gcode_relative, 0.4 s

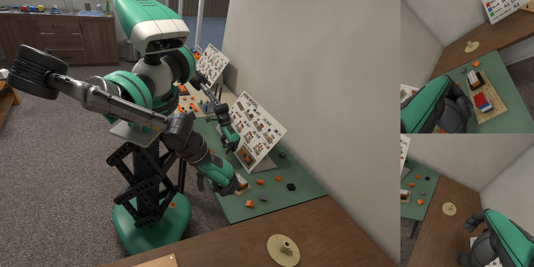R 423 -361 391, 0 0 -100, 94 35 0, 50, tips 15 14 124, 24 79 125, 7 79 125, -10 41 66, -21 39 59. L 370 127 110, 4 -11 -99, -87 49 -9, 0, tips 21 -44 80, 17 -48 124, 6 -44 74, -10 -40 66, -22 -39 60. Base. Camera 487 -772 884, -23 76 -60, 92 37 11

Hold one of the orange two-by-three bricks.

T1 G91 G1 X0.0 Y0.0 Z0.0 A0.0 B0.0 C0.0 S49.9
T2 G91 G1 X-16.4 Y61.1 Z-0.7 A4.5 B2.2 C2.4 S0.0
